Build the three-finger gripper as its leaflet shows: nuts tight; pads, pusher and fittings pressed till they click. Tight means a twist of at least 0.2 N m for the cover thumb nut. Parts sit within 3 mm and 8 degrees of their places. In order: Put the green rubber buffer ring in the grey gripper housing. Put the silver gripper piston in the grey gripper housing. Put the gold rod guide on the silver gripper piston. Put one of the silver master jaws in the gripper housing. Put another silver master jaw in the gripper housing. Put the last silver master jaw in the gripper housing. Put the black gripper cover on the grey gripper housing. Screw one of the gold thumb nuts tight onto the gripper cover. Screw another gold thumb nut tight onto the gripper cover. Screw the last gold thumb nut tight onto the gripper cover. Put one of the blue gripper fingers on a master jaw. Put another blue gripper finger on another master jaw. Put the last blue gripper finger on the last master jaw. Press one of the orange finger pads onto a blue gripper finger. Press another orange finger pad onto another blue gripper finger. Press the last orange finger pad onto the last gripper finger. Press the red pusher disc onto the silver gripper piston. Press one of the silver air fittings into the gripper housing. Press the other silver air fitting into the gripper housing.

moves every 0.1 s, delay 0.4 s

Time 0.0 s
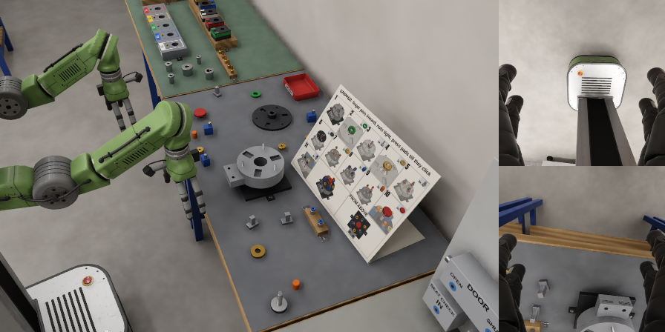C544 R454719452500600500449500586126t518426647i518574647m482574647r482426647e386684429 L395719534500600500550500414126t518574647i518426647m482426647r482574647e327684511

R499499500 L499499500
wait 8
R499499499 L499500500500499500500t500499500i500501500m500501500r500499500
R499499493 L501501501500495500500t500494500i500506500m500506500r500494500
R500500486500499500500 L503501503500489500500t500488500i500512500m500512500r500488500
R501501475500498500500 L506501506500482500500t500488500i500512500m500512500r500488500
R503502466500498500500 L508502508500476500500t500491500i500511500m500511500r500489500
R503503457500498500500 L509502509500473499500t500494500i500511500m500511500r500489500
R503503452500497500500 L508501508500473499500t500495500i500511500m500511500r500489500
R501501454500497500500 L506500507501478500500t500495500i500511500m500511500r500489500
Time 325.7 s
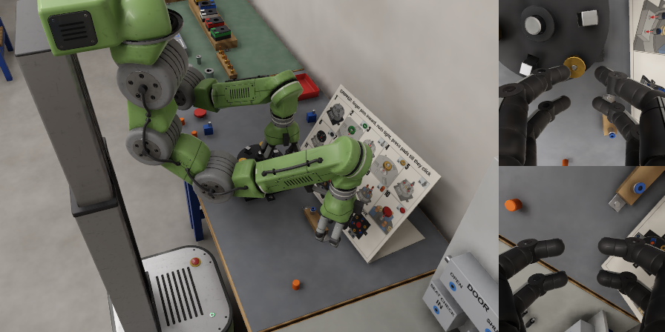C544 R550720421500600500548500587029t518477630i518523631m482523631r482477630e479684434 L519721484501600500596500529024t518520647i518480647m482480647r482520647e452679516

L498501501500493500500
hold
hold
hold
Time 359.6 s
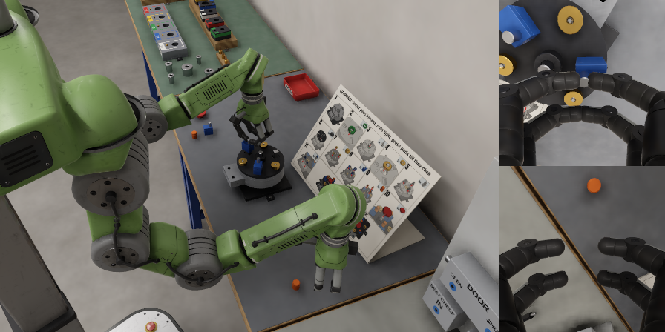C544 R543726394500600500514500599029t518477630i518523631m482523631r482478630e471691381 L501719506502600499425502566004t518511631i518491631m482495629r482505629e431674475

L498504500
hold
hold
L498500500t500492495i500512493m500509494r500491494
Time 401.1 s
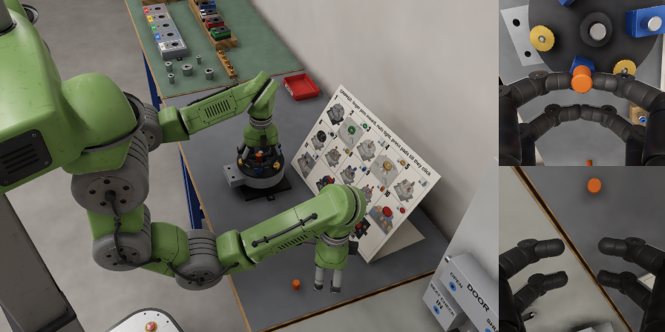C544 R543726394500600500514500599029t518477630i518523631m482523631r482478630e472691381 L505721482500600500599500517012t519513631i518485631m482494631r482505631e431672464

hold
hold
hold
Lt500492495i500513493m500513492r500487492
Lt500497499i500505498m500505498r500495498
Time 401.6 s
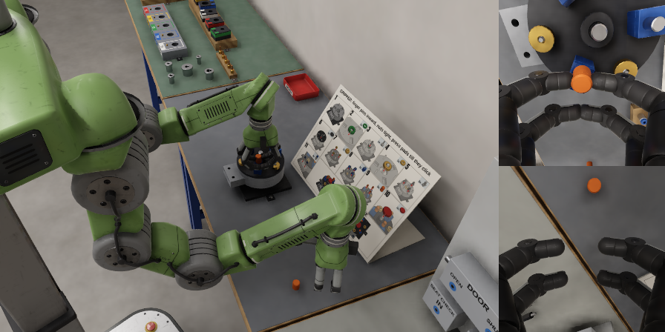C544 R543726394500600500514500599029t518477630i518523631m482523631r482478630e472691381 L505722482500600500598500517012t519513631i518485631m482494631r482505631e431673464

Lt500501500i500500501m500499500r500501500
Lt500501500i500499500
Lt500502500i500498500m500498500r500502500
Lt500502499i500497499m500498499r500502499
Lt500505500i500494500m500493500r500507500
Lt500509500i500491500m500487499r500514499
Lt500506500i500494500
Lt500501500i500499500
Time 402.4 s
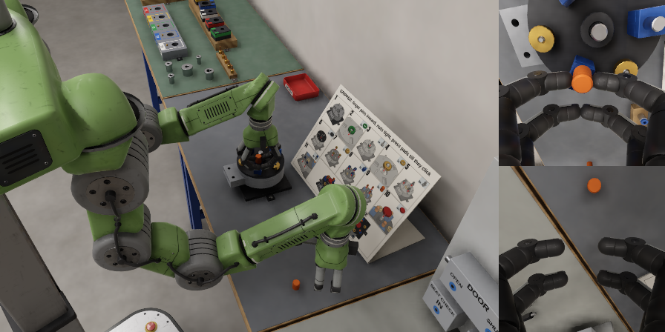C544 R543726394500600500514500599029t518477630i518523631m482523631r482478630e472691381 L505722482500600500599500517016t519516631i518484631m482492632r482507632e431673464

Li500502500m500497500
Li500503500
L499498500
L499493500
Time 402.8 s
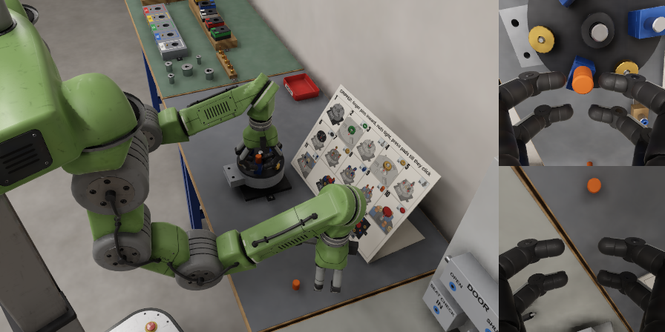C544 R543726394500600500514500599029t518477630i518523631m482523631r482478630e472691381 L505722482500600500598500517031t519523631i518477631m482482631r482517631e431673464

L498486500
L497479500
L497475499
L498476500
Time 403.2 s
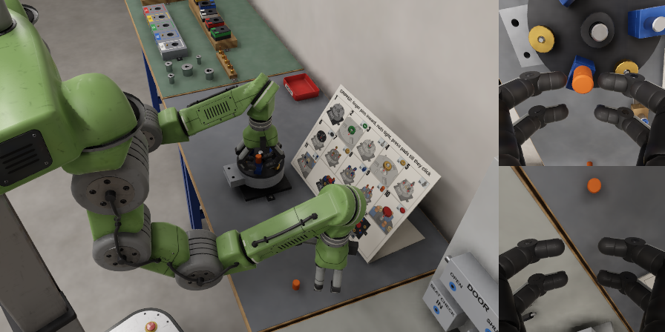C544 R543726394500600500514500599029t518477630i518523631m482523631r482478630e472691381 L505722482500600500598500517027t519521631i518479631m482479631r482521631e431673464

L498482500
L498490500
hold
hold
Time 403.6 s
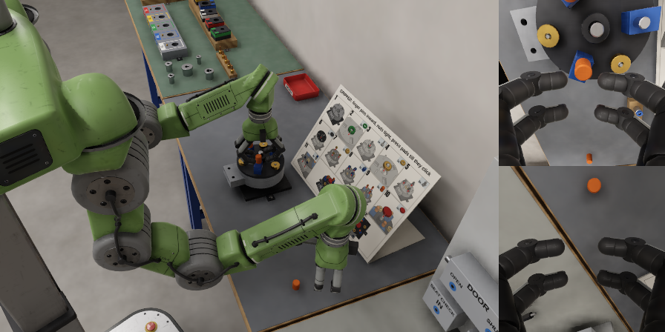C544 R543726394500600500514500599029t518477630i518523631m482523631r482478630e472691381 L504714481500600500598500517026t519521631i518479631m482479631r482521631e431669464

hold
Lt500502502i500498502m500498502r500502502
Lt500512511i500487511m500487511r500513511
Lt500530517i500468517m500468517r500532517
Lt500542514i500459514m500459514r500541514
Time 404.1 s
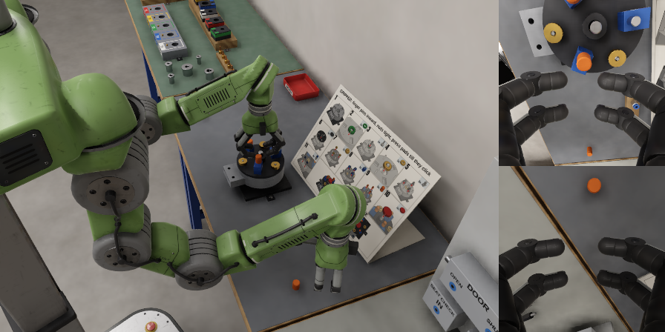C544 R543726394500600500514500599029t518477630i518523631m482523631r482478630e472691381 L504709481500600500598500517026t519521631i518479631m482479631r482521631e432666464

Lt500535506i500463506m500463506r500537506
Lt500525499i500474499m500474499r500526499
hold
Lm500494499r500506499
hold
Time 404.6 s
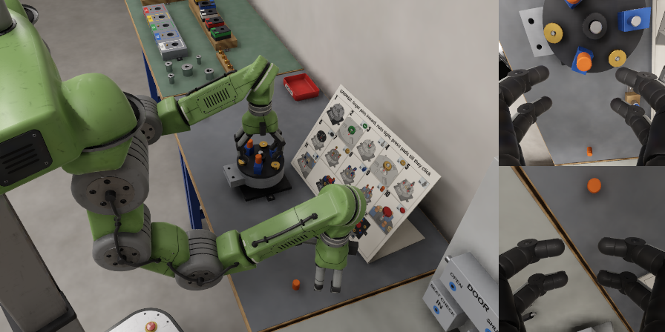C544 R543726394500600500514500599029t518477630i518523631m482523631r482478630e472691381 L504709481500600500599500517081t519549648i518452647m482452647r482548647e432666464

hold
R496500502500495500500 L496499507t500490500i500506500m500506500r500494500
R494503503500489500500 L493499516500501500500t500487500i500512500m500512500r500488500
R491506506500481500500 L489499526500502500500i500512500m500512500r500488500
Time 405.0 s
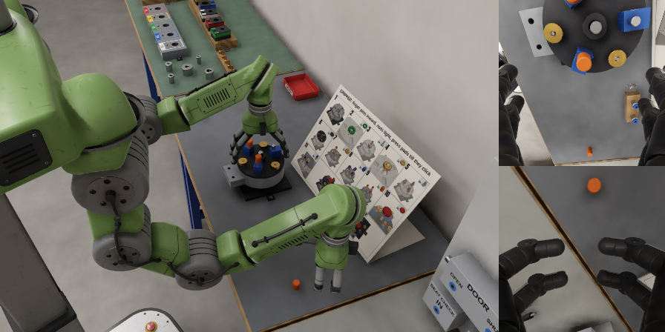C544 R543726394500600500514500599029t518477630i518523631m482523631r482478630e472691381 L504709481500600500599500517126t519573647i518427647m482426646r482573646e432666464

R489508508500474499500 L486500533500503500500t500493500i500511500m500511500r500489500
R486511510501467499500 L484500542500504499500t500494500i500512500m500511500r500489500
R484513510501463500500 L482499548500504499500i500512500m500511500r500489500
R484514510500461500500 L480499552500503500500t500495500i500512500m500511500r500489500
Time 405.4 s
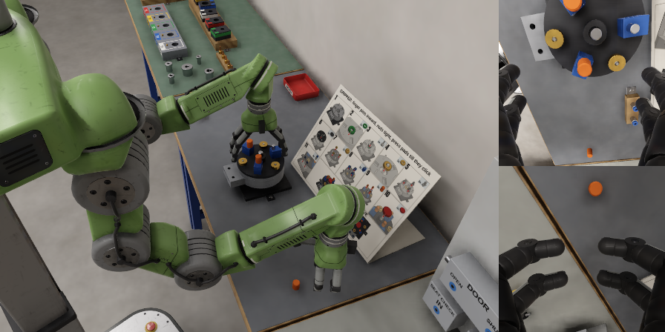C544 R542727395500600500507500600029t518477630i518523631m482523631r482478630e471691381 L503709484500600500599500517117t519565647i518432647m482432647r482568647e431666465

R484514510500460500500 L479499552500504500500t500494500i500512500m500511500r500489500
R484514510500460500500 L479501551501504500500t500493500i500512500m500511500r500489500
R485513510500462499500 L478504550501504500500t500492500i500505500m500511500r500489500
R486511509500466499500 L476507548501504500500t500491500i500505500m500505500r500495500
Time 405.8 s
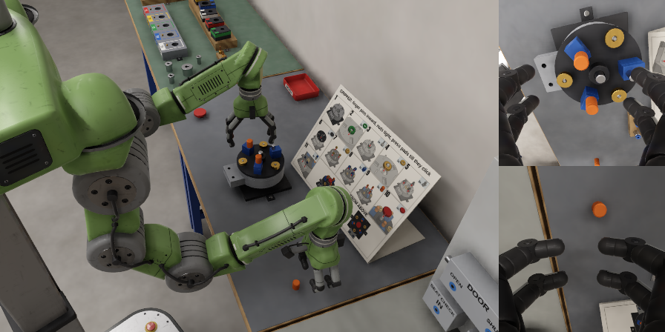C544 R537732398500600501463499593029t518477630i518523631m482523631r482478630e465693381 L497710501501600499599500512094t519556647i518447647m482446647r482554647e428666472

R488510507500471500500 L474511546501504500500t500491500i500504500m500505500r500495500
R491507505500478500500 L473515542501503500500t500491500
R494505503500485500500 L472516540501503500500t500500499i500506499m500506499r500494499
R497502501 L472518538500504500500t500494499i500513498m500514498r500486498
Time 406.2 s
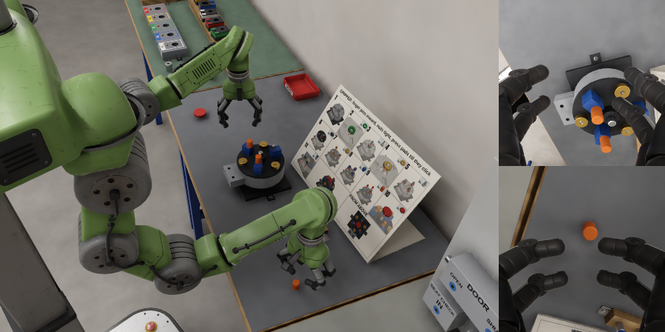C544 R531738403500600501419500559029t518477630i518523631m482523631r482478630e459695381 L489710522500600499600500506074t519549647i518459647m482458647r482542647e425664481

R498501500 L472519538500504500500t500498500i500502500m500502500r500498500
R499500499500500500500 L472522538501503500500i500496500m500496500r500504500
L471525537501503500500i500493501
Re498490499 L471526535501504500500m500495500r500505500
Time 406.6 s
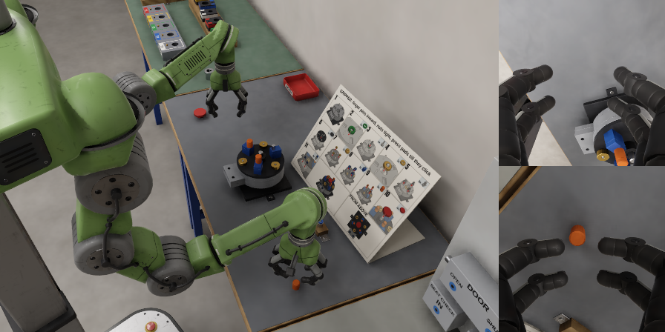C544 R527741405500600500404500528029t518477630i518523631m482523631r482478630e456695380 L478716540500600500600500501060t519539647i518463647m482463647r482537647e421665489

Re499490500 L471524533501504499500
L473520530501503499500
L476516526501502499500
L482512519501502500500
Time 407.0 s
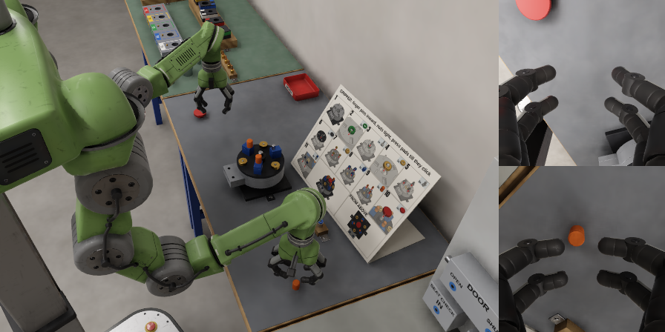C544 R527742405500600500404500526029t518477630i518523631m482523631r482478630e456695380 L466726556500600499600500496057t519537647i518465646m482465646r482535646e417667497

L488508512
L494504506
hold
hold
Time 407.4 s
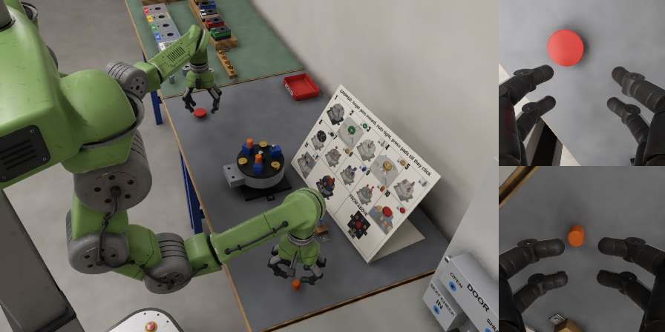C544 R527742405500600500404500527029t518477630i518523631m482523631r482478630e455693380 L455735569500600499600500491058t519537647i518464647m482463646r482537646e414666505

hold
hold
hold
R500500499 L500499498
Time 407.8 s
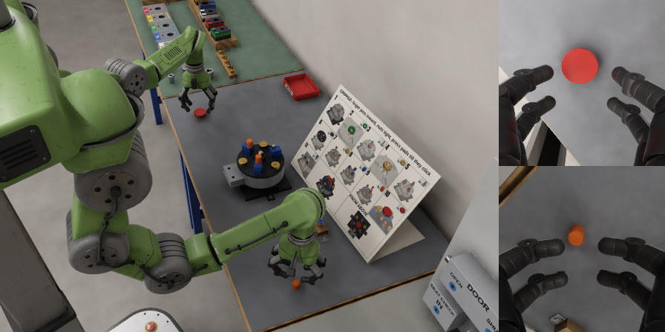C544 R527741405500600500404500527029t518477630i518523631m482523631r482478630e455693380 L452737573500600499599500490058t519537647i518464647m482463646r482537646e413665507

hold
L500499498
hold
hold
R502504500
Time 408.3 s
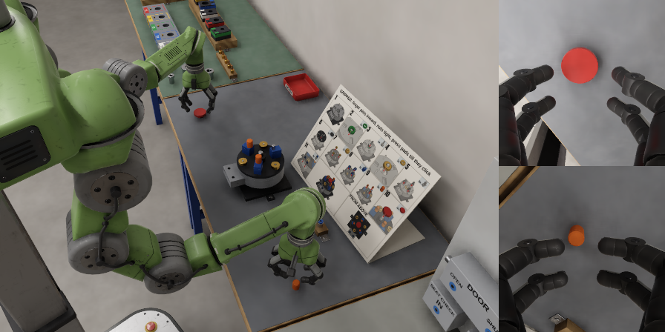C544 R527741405500600500404500527029t518477630i518523631m482523631r482478630e455693380 L452737573500600500599500490058t519537647i518464647m482463646r482537646e413666507

R504509501
R503514500
R501516500
R499514499
R499509500501500499500
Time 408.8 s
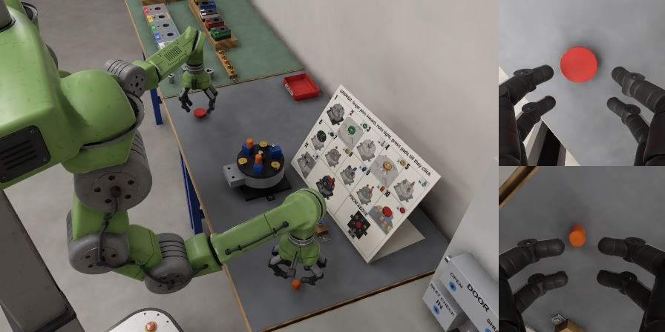C544 R527742405500600500404500527029t518477630i518523631m482523631r482478630e456693380 L452737572500600500599500490058t519537647i518464647m482463646r482537646e413666507

R499504500
hold
hold
hold
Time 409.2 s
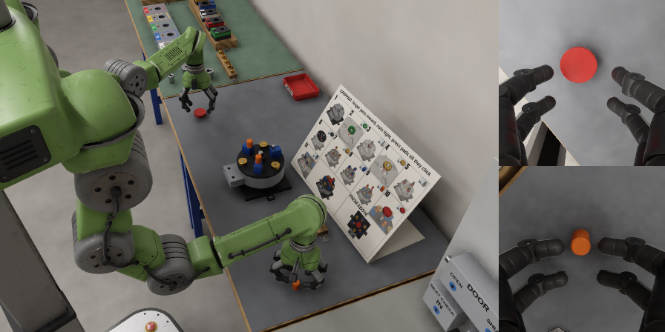C544 R528748406499600500404499527029t518477630i518523631m482523631r482478630e456694380 L452737572500600500599500490058t519537647i518464647m482463646r482537646e413666507

Rt500504500i500495500m500495500r500505500
hold
Ri500495500m500495500
Rt500503500i500495500m500495500r500505500
Ri500495500m500495500r500505500
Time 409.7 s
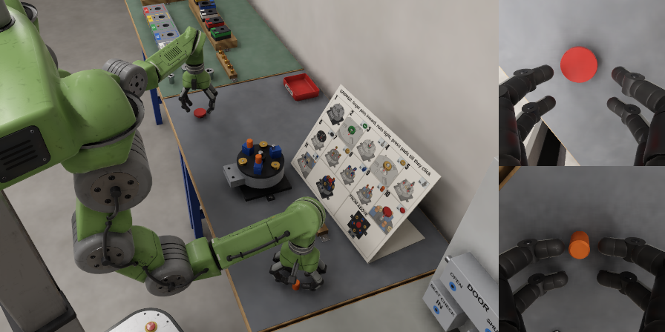C544 R528750406500600501404500527029t518477630i518523631m482523631r482478630e455695380 L452737572500600500599500490058t519537647i518464647m482463646r482537646e413666507

Rt500503500i500495500m500495500r500505500
R500500499t500503500i500495500m500495500r500505500
Rt500499500i500500499m500495500r500505500
Ri500500499m500495500r500505500
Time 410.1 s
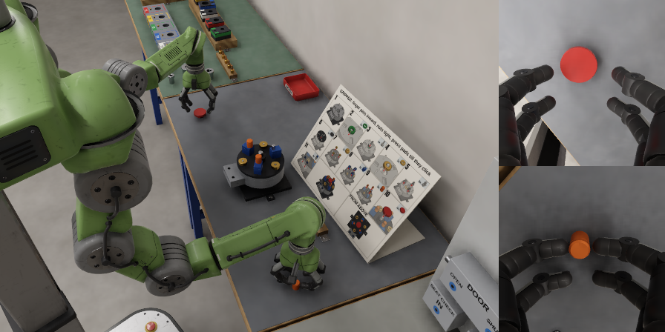C544 R528750406500600501404500527020t518481630i518517631m482517631r482483630e455695380 L452737572500600500599500490058t519537647i518464647m482463646r482537646e413666507

Rm500495500r500505500
Rm500495500r500505500
Rt500502500m500498500r500502500
Rt500504499i500496499m500497498r500502499
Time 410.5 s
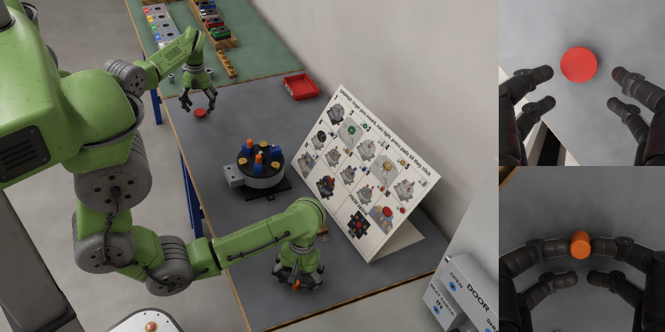C544 R528750406500600501404500527015t518483631i518514632m482512631r482488630e455695380 L452737572500600500599500490058t519537647i518464647m482463646r482537646e413666507

R499497499t500506498i500493497m500495496r500505496
R498492499t500507497i500491496m500493495r500507495
R499486503t500506497
R500480510t500507497i500490495m500492496r500507496
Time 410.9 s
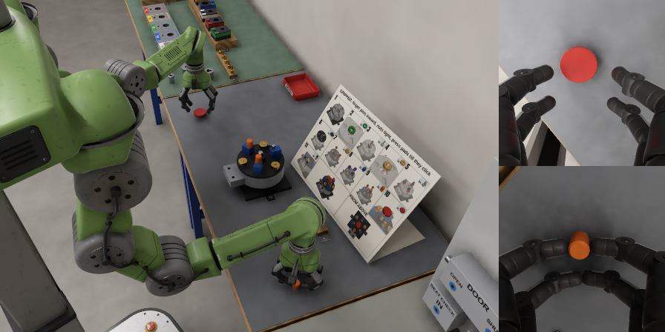C544 R528750406500600501404500527017t518482631i518515631m482507631r482493631e455695380 L452737572500600500599500490058t519537647i518464647m482463646r482537646e413666507

R501476521
R500473532
R500472540
R501472545
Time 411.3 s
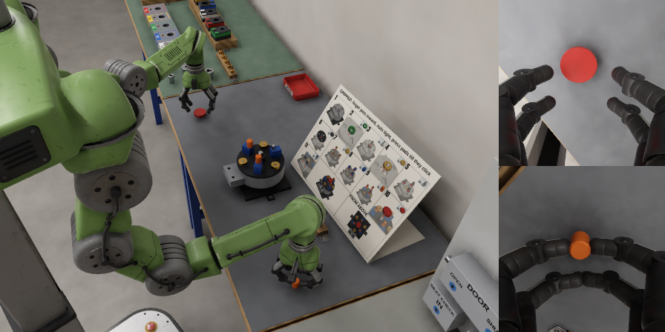C544 R528747406500600501404500527013t518484630i518513630m482506630r482494629e455694380 L452737572500600500599500490058t519537647i518464647m482463646r482537646e413666507

R501472546500499501500
R501471546
R501472545
R500474546
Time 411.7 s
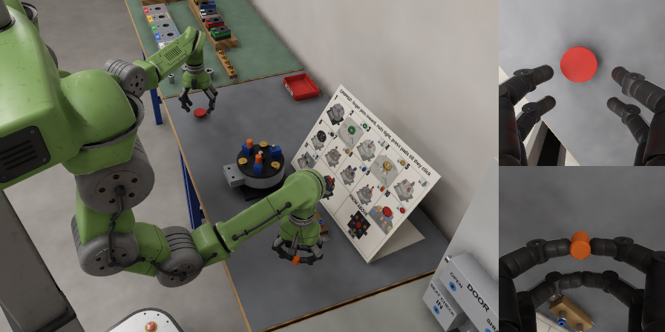C544 R528736418501600501404500527013t518485631i518513630m482505630r482494629e461691384 L452737572500600500599500490058t519537647i518464647m482463646r482537646e413666507

R498477548
R495481550
R493483552
R492484554
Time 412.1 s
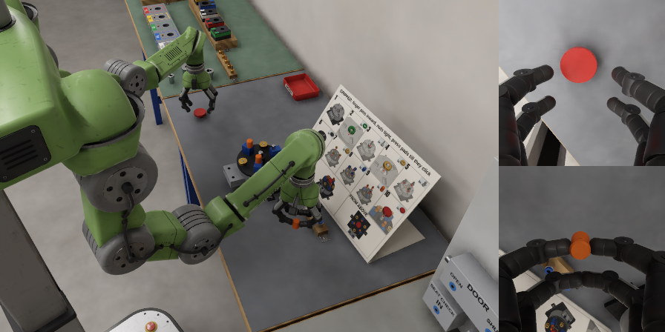C544 R529725438500600500403500526013t518485631i518513630m482505630r482494629e469684394 L452737572500600500599500490058t519537647i518464647m482463646r482537646e413666506

R491487554
R489492553
R488496551
R488497550
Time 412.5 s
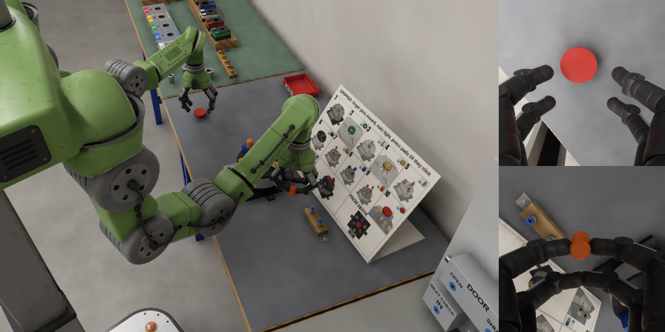C544 R527717459500600500403500526013t518485631i518513630m482505630r482494629e475678407 L452737572500600500599500490058t519537647i518464647m482463646r482537646e413666506

R489498547
R489498543502499499500
R490499534
R493498524
